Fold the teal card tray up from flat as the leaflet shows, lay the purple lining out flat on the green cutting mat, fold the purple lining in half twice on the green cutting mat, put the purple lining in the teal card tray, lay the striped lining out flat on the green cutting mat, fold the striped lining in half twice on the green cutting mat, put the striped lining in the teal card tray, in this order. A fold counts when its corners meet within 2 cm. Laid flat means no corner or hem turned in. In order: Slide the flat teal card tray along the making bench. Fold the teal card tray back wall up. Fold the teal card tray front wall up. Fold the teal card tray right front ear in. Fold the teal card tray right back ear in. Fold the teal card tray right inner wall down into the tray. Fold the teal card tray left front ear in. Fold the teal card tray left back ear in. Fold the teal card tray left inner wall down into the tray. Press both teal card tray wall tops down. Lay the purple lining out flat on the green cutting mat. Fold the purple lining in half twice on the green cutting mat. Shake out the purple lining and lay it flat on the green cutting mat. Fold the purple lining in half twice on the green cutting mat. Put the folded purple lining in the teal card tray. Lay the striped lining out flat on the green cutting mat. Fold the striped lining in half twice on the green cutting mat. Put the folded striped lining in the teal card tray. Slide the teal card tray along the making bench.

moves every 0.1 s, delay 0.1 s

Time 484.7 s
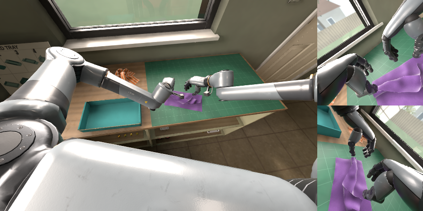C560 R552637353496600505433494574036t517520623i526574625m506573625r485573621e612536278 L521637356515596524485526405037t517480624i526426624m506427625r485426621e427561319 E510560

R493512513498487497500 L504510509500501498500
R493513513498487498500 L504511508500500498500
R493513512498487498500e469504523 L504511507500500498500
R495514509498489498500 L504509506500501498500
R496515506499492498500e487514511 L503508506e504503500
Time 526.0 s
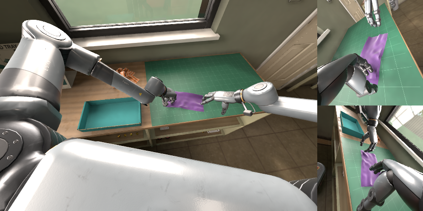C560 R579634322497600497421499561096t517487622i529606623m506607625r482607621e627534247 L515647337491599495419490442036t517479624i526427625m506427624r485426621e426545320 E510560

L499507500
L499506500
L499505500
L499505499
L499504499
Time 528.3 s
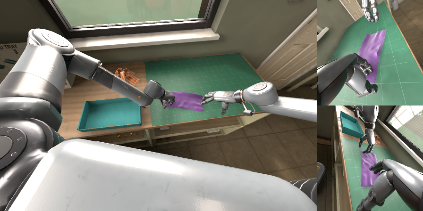C560 R579634322497600497421499561096t517487622i529606623m506607625r482607621e627534247 L513651337491600495419490442036t517479624i526427625m506427624r485426621e424549320 E510560

L493500498
L494500498
L495500499
R500500500 L496500499
hold
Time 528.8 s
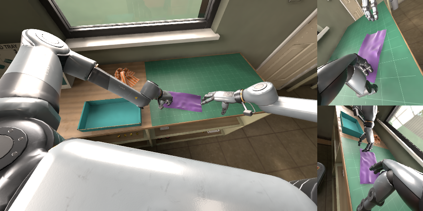C560 R579634322497600497421499561096t517487622i529606623m506607625r482607621e627534247 L510651336491599495419490442036t517479624i526427625m506427624r485426621e421549319 E510560

hold
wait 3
L500497500
L500494500
L500492501
L500491501
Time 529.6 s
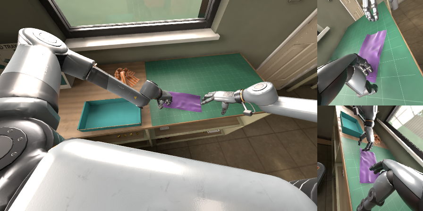C560 R579634322497600497421499561096t517487622i529606623m506607625r482607621e627534247 L510650336491599495419490442036t517479624i526427625m506427625r485426621e421548318 E510560

L500489502500501499500
L500488502501502499500
L500488502501503498500
L500488502501502498500
L501489503501502498500
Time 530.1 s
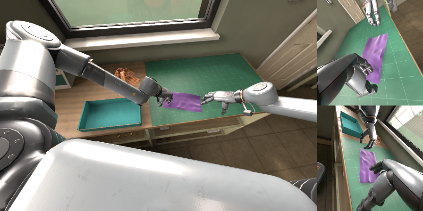C560 R579634322497600497421499561096t517487622i529606623m506607625r482607621e627534247 L510644337493600496417492444036t517479624i526427625m506427624r485426621e419544318 E510560

L501490503501502499500
L500491502501501499500
L500493502500501499500
L500496501
hold
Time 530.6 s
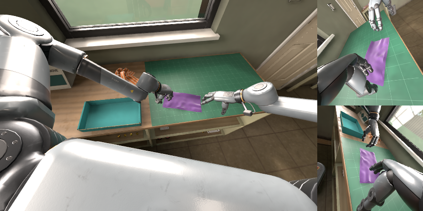C560 R579634322497600497421499561096t517487622i529606623m506607625r482607621e627534247 L510639338495600498416495446036t517479624i526427625m506427624r485426621e417541317 E510560

hold
hold
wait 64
R497502502500499499500t500511502i500497501m500496500r500496500 L500501500
R494505504500498499500t500517502i499491501m500491500r501490500 L500503499
R491506505500497499500t500517502i499489501m500489500r501488500 L499505499500499501500
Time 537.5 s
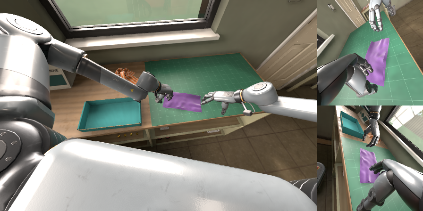C560 R578635322497600497421500561096t517489622i529606624m506606625r482606621e626534248 L510639339495600498416495447036t517479624i526427625m506427624r485426621e417540317 E510560

R490507506500496499500t500513500i499488500m500489500r501488500 L499506499
R488508507500494498500t500505500i499488500m500489500r501488500 L500506498499499501500
R487509508500494498500t500505500i499489500m500488500r501489500 L500507497499498501500
R487509509500494498500t500506500i500498500m500499500r501494500 L499508497499498502500e504502502
R486510508500494498500t500511500i500498500m500500499 L499508498499498502500
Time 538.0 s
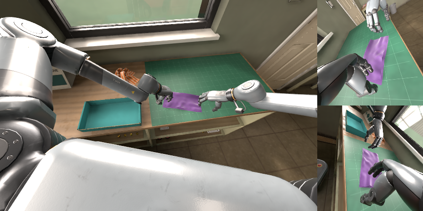C560 R573639326500600497416502554063t517508624i527586625m506588625r484587621e624536256 L510642338494600497417493445036t517479624i526427625m506427624r485426621e418543317 E510560

R487510507500493498500t500499500m500499500r500499500 L499508498
R488510507500494498500t500502500i500496500m500496500 L499508498499499501500
R489511507500495498500t500495500i500498500m500495500 L500508498
R492511506500496498500m500497500 L500508499
R494512503 L500507500500499500500
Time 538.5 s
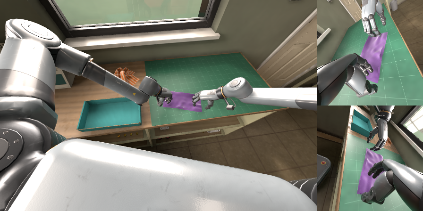C560 R566644330505600497410506543055t517512624i527583625m506584625r484584621e620539267 L509646336491599495419490443036t517479624i526427625m506427624r485426621e420545318 E510560

R496512502 L500506500
R498511501 L500505499
R500509500 L500504500
R500505500
R499501500 L500500500
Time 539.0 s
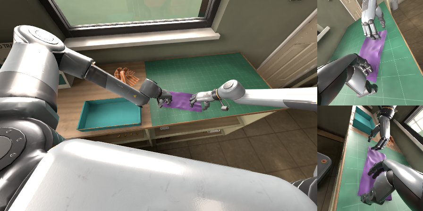C560 R565650331506600497410506542057t517510624i527583625m506584625r484584621e619543270 L509649336491599495419490442036t517479624i526427625m506427624r485426621e420547318 E510560

hold
hold
hold
R500501500
R500502500
R500502500
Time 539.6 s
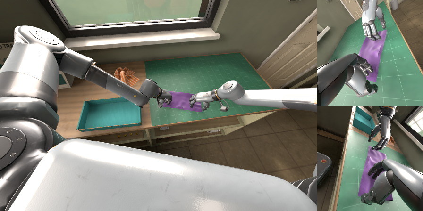C560 R564650331506600497410506542057t517510624i527583625m506584625r484584621e619543270 L509649336491599495419490442036t517479624i526427625m506427624r485426621e420547318 E510560

R500502500
R500502500
R500502500
R501503500
hold
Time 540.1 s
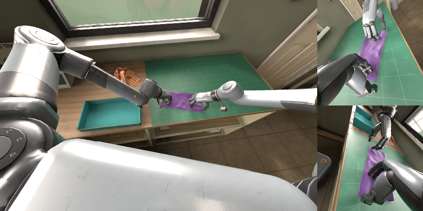C560 R564651331505600497410506542056t517510624i527583625m506583625r484584621e619544270 L509649337491599495419490442036t517479624i526427625m506427624r485426621e420547318 E510560

Ri500501500m500501500
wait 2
Ri500501500
hold
L500501500
Rm500501501
hold
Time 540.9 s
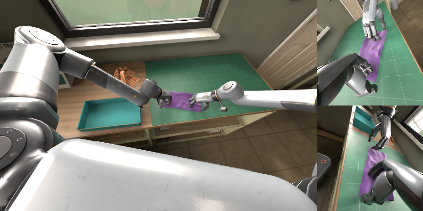C560 R564651331505600497409506542057t517510624i527583624m506583624r484584621e619544270 L509649336491599495419490442036t517479624i526427625m506427624r485426621e420547318 E510560

L500501501
Ri500502501
L500501500
Rm500502500
R500502500 L499501500
Ri500502500 L498501500
Ri500502499 L496501500
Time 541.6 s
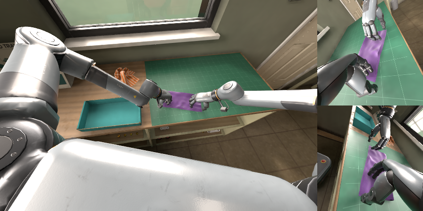C560 R564651331505600497410505542057t517510624i527583625m506584625r484584621e619544270 L509649337491599495419490442036t517479624i526427625m506427624r485426621e420548318 E510560

Rm500499500 L495501500
L495501500
L495501500
Ri500501500 L495501500
L495501500
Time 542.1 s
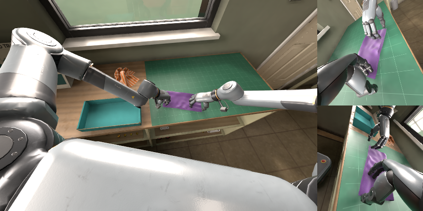C560 R564651331505600497410506542057t517510624i527584624m506584624r484584621e619544270 L507650336491599495419490442036t517479624i526427625m506427625r485426621e418548317 E510560

R501502499 L495501500
L496501500
Ri500500501 L497501500
hold
R500503500
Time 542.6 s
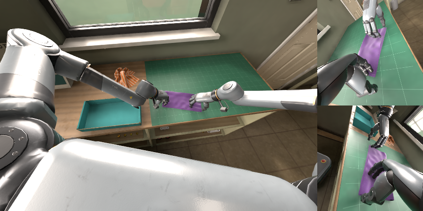C560 R565651331505600497410506542058t517510624i527584625m506584624r484584621e619544270 L505650336492600495419490442036t517479624i526427625m506427625r485426621e416548316 E510560

R500503500i500499500m500499500
R501503500500499499500
R501502500
hold
R501501499 L500499500
R501498499 L500496500
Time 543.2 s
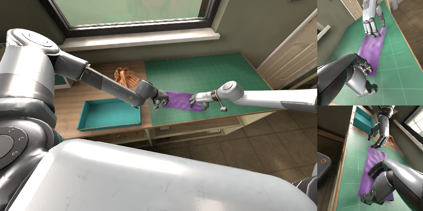C560 R564651331505600498409506542057t517510624i527584625m506583625r484584621e619544270 L505650336492600495419490442036t517479624i526427625m506427624r485426621e416548316 E510560

R501494500 L500492501
R500490500 L500489500
R499490499m500501500 L500491499
L500495500
hold
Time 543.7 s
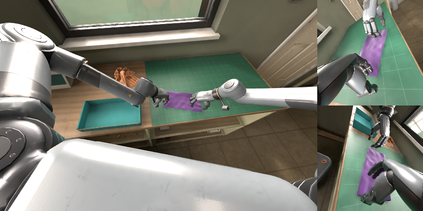C560 R564647331506600497409506542057t517510624i527583625m506583625r484584621e619541269 L504646336491599495419490442036t517479624i526427625m506427624r485426621e416545316 E510560

hold
hold
R501497503t500498500i500502500m500501500r500501500 L500497499500502500500t500506500i501494500m500494500r500495500
R501494505 L500493499501503499500t500511500i501489500m500489500r499489500
R501492507501499500500t500499500m500501500 L500491500501505499500t500511500i501489500m500489500r499489500
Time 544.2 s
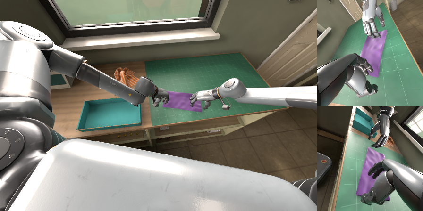C560 R565646332506600497409506542058t517509624i527584625m506584625r484584621e619541269 L505645336491600495418490444042t517482624i526424625m506424625r485424621e416544316 E510560

R500491508501498501500 L501491500501507499500
R500491510500498501500 L504492500501508498500
R500493511500497501500 L506493500501509498500
R498494513500496501500 L507494501502509499500t500501500
R497495514499495501500 L508496500502509499500
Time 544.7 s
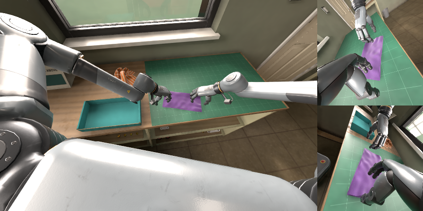C560 R565642337504600498407505538060t517509624i527585625m506585624r484585621e618540270 L506641336494600499411494456060t517491624i527415625m506415625r484415621e415539315 E510560

R497496516498495502500 L510498500501510499500
R496498517498495502500 L511499500501510499500
R496499516499495502500 L512498500501509499500
R495499515499495502500 L512499500501509499500
R494499515499494502500 L512499501502510498500
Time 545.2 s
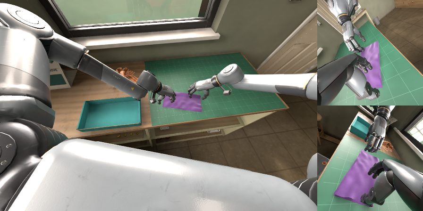C560 R563641345501600496404502528060t517509624i527585625m506585624r484585621e614543277 L512640336496600502404496472060t517492624i527415625m506415625r484415621e421537318 E510560

R492499514499494502500 L512499500501510498500
R491500512499496501500 L512499500501509499500
R490500511499497501500 L514499499502509499500
R488500509499497501500 L515500499502509499500
R486501507 L516501499501509499500
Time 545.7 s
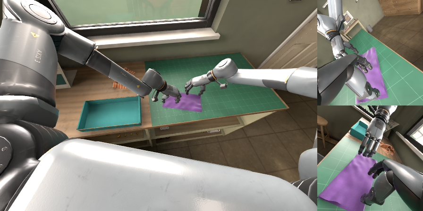C560 R558640352499600493402500520060t517509624i527585625m506585624r484585621e608548284 L519639337499600506401499490060t517492624i527415625m506415625r484415621e428534320 E510560

R485502506500498500500 L518502499501509499500
R485503505500498500500 L520502498501508499500
R485503504500498500500 L522502498501507500500
R485503503 L522503497500507500500
R487502503500499500500 L520503498500507500500
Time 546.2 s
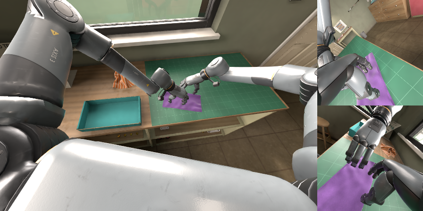C560 R550642355498600492401500516060t517509624i527585625m506585624r484585621e603550289 L530640336501600507400500505060t517492624i527415625m506415625r484415621e441533322 E510560

R489502503499498500500 L518503499501506500500
R489502502 L516502499501504499500
R491502502 L512503499500503499500
L507502499
R498500500
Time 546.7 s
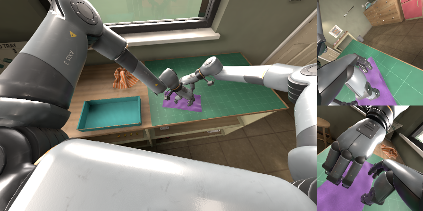C560 R544643357499600491401500514060t517509624i527585625m506585624r484585621e598552292 L539642335502600507401501515060t517492624i527415625m506415625r484415621e453533323 E510560

hold
hold
hold
hold
R500501500 L500501500
R500503500 L500503500
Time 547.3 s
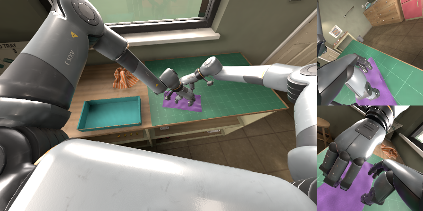C560 R544643357499600492401500514060t517509624i527585625m506585624r484585621e598552292 L539642335502600507401501514060t517492624i527415625m506415625r484415621e453533323 E510560

R500504499 L500504500
R500504499501500500500 L500505500
R500505499 L500505500
R500506499 L500506500499500500500
R500507499500500501500 L500506500
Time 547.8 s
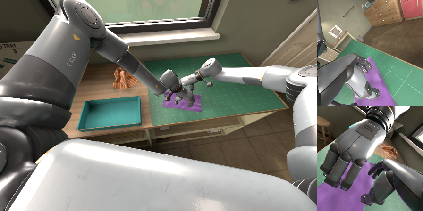C560 R544645356499600492401500514060t517509624i527585625m506585624r484585621e598553292 L539644335502600507401501514060t517492624i527415625m506415625r484415621e453535323 E510560

R500507500 L500507500
R500506500501500500500 L501507500499500500500
R500506499 L500506501
R500506499 L500505501
R500505499 L500505500
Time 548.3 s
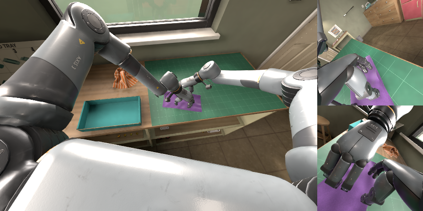C560 R544649356498600493401499514060t517509624i527585625m506585624r484585621e598556292 L539648336502600505401501514060t517492624i527415625m506415625r484415621e454538324 E510560

R500504500 L500504500
R500503500 L500503500
R500501500501500501500 L500502500
R500500500
hold
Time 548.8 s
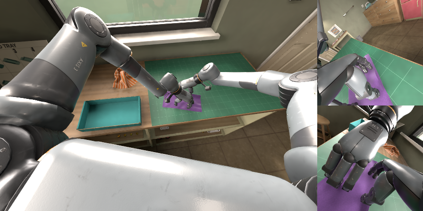C560 R544651356497600494401498514060t517509624i527585625m506585624r484585621e598558291 L539650336502600505401501514060t517492624i527415625m506415625r484415621e454540324 E510560

hold
R500501500
R500502500 L500502500
R500502499 L500503500
R500503499 L500503500
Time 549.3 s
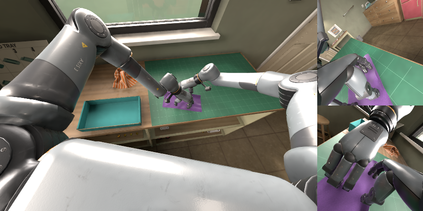C560 R544651356497600494401498514060t517509624i527585625m506585624r484585621e598558291 L539651336502600505401501514060t517492624i527415625m506415625r484415621e454540324 E510560

R500503500 L500503500
R500504500
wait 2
Rm500501501
hold
R500503499 L500503500t500499500
Rm500502501
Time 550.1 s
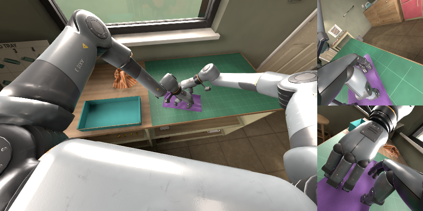C560 R544651356497600494401498514060t516508624i527585625m506584624r484585621e598559292 L540651336502600506401502514061t517492624i527415625m506415625r484415621e454541324 E510560

Rt501501500
Li500499500
hold
R500504500499500499500t500505500i500496500m500495500r500495500 Lt500494500i500505500m500505500r500505500
hold
Rt500505500i500496500m500495500r500495500 Lm500505500r500505500
R501503499t500504500i500496500m500495500r500495500 Lt500495500i500505500m500505500r500505500
Rt500504500i500495500m500495500r500495500 Li500505500m500505500r500505500
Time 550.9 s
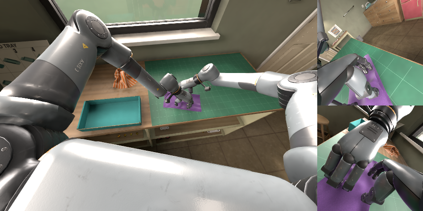C560 R544651356497600494401498514052t517512624i527581625m506581624r484580621e598558292 L540651336502600506401502514053t517488624i527418625m506420625r484420621e455541324 E510560

Rt500504500i500495500m500495500r500495500 Lt500496500m500505500r500505500
R501504500t500504500i499494500m500496500r500495500 L499503500t500496500i500505500m500505500r500506500
Rt500505500i499494500m500496501r500495500 Lt500496500i500505500m500505500r500506500
Ri499494500m500496501r500495500 Lt500495500m500505500r501506500
R501503500t500505500i499493500m500496501r500495500 Li500505500m500505500r501506500
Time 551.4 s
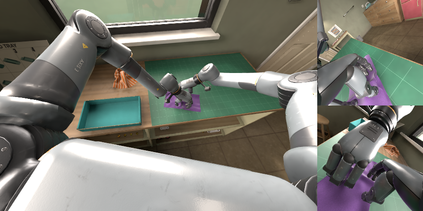C560 R544651356498600494401498514041t517516624i526574625m506574624r485572621e598558292 L540651336502600506401502514042t516484624i526423625m506428625r485428621e454541324 E510560

Rt500505500i499493500m500495500r500495500 Lt501495500i500505500m500505500r501506500
R501504500t500505500i499493500m500495500r500495500 Lt501495500i500505500m500505500r501506500
Rt500505500i499493499m500495500r500495500 Lt501495500i500505500m500505500r501506500
Rt500506500i499493499m500495500r500495500 Lt500495500i500505500m500505500r501506500
Rt500506499i499493499m500495500r500495500 Lt500495500i500505500m500505500r501506500
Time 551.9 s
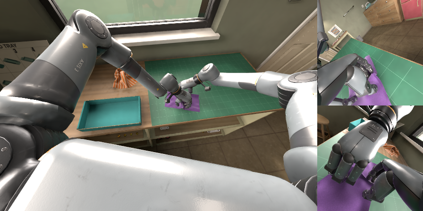C560 R544651357498600494401499515029t517520624i525565625m506567624r486565621e598558292 L540651336502600506401502514032t517479624i526427625m506435625r486437621e454541324 E510560

Rt500507500m500495500r500495500 Lt500495500i500505500m500505500r501506499
R500503499t500507500i500495500m500496500r500495500 Lt500494500i499505500m500505500r501506499
Rt500506500i500495500m500496500r500495500 Lt500494500i499506500m500505500r501506500
Rt500501499i500495500m500495500r500495500 Lt500494500i499506500m500505500
Ri499494499m500495500r500495500 Lt501494500i499506500m500506500r500505500
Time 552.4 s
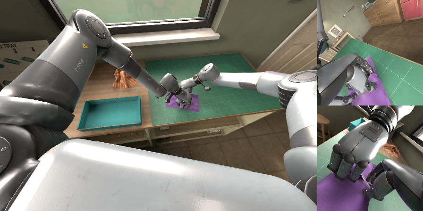C560 R544651356498600494401499515017t517525624i524558625m506561624r486558621e598558292 L540651336502600506401502514019t516473624i525434625m506442625r487446621e454541324 E510560

Ri499494499m500495500r500495500 L499503500t501493500i499506500m500506500r500505500
Ri499494499m500495500r500495500 L499503500t501492499i499506499m500507499
Rm500496500r500494500 Lt501492499i499507499m500507499
R501504500i500495499m500496500 Lt501492499i499506499
Rm500496500 Lt501497500i500505500m500503499
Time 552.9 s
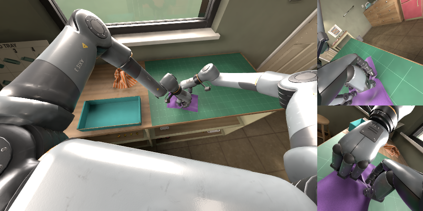C560 R544651356498600494401499514011t517525623i524552625m506553624r487550621e598558292 L540651336502600506401502514006t516467624i524442625m506448626r487451622e454541324 E510560

Rm500496500 Lt501498499i500505500
Rt500503501i500498500m500498501 L499503500499500500500i499506500
Rt500507499m500501500 Li499507499
Rt501512498i500495498m500500499 Lt501495499i500504499m500503498
Rt501514497i499493497m500498499 Lt502491498i500504498m500504498
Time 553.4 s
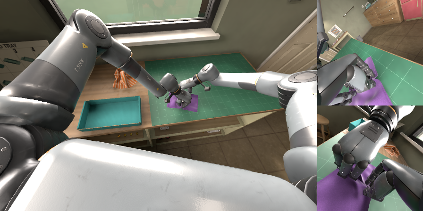C560 R544651356498600494401499514007t517525624i524550625m506549624r487547621e598558292 L540651336503600505401502515004t516468624i524447626m506449626r487452622e454541324 E510560

Lt502487497i500505498m500505498
Lt502485496i500505497m500506497
hold
L500503500
Rt501515496i499490496m500496498 Lt503480494i499507497m500507497
R502503500t502518495i499489496 Lt504477493i499509496m500508496
Ri499488495m500496498
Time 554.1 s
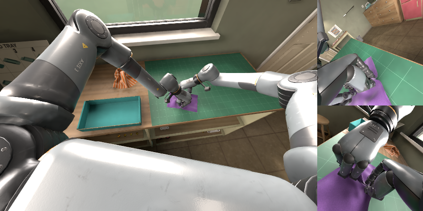C560 R544652356498600494401498515001t517531623i524549624m506548624r487547621e598558292 L540651336503600505401502515000t515467624i524451624m506450626r487451622e454541324 E510560

Rt502518494m500495498 L500502500t504477492
R502503500t502519494m500495498 Lt504477492i499510496
hold
R502503500m500495498
Rt503520494
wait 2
R502500500 L499499500
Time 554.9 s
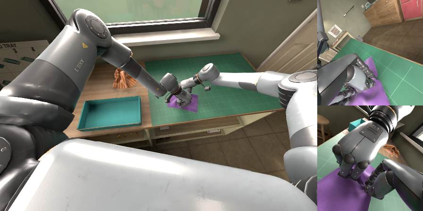C560 R544651356497600494401498515000t516531623i523547624m506546624r487547621e598558292 L540651336503600505401502515000t515466624i524451624m506450626r487451622e455541324 E510560

R502497500 L499496500
R502494501 L500493500r500502499
R501490501 L500491499
R500487500 L500489499m500509496
R500487500 L499488499
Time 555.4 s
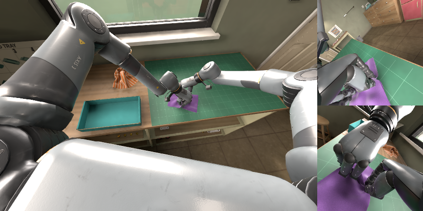C560 R544647356498600494401499515000t516532623i523547624m506547624r487547621e599555291 L539647336502600505401502515000t515466624i524451624m506450626r487451622e454537323 E510560

R500486500 L500486500
R500485501500500501500 L500486500
R500485500 L500485500
R500486499 L500486500
R501485500 L500485500
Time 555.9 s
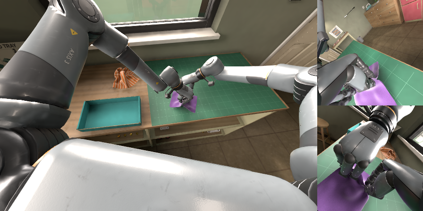C560 R544640356497600494401498515000t516532623i523547624m506547624r487547621e601551290 L539639336503600505401502515000t515466624i524451624m506450626r487452621e454531322 E510560

R500486500 L500485499
R500486500 L500486500
R500486500 L500486500
R500486500 L500486499
R500486500 L500486499
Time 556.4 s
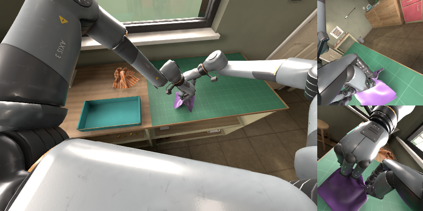C560 R544633356497600494401498515000t516532623i523547624m506547624r487547621e602546289 L540632336502600505401502514000t515466624i524451624m506450626r487452621e455523320 E510560

R500486500 L500486500
R500487500 L500487500
R500488500 L500489500
R500489500 L500490500
R500491500 L500491500
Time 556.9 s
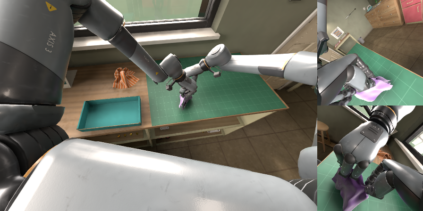C560 R544625356497600494401498515000t516532623i523547624m506547624r487547621e603542288 L540625336502600505401502515000t515466624i524451624m506450626r487452621e455516318 E510560

R500492500 L500492500
R500495500
hold
hold
hold
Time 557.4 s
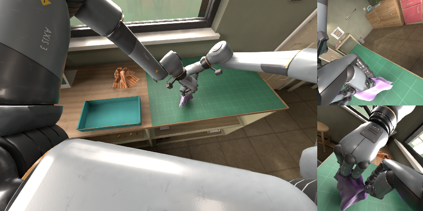C560 R544623356497600494401498515000t516532623i523547624m506547624r487547621e603540288 L540622336502600505401502514000t515466624i524451624m506450626r487452621e456514317 E510560

hold
hold
hold
hold
hold
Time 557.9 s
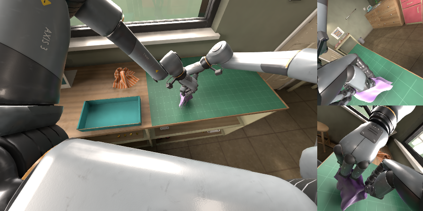C560 R544623356497600494401498515000t516532623i523547624m506547624r487547621e603540288 L540622336502600505401502515000t515466624i524451624m506450626r487452621e456514317 E510560

hold
hold
hold
hold
hold
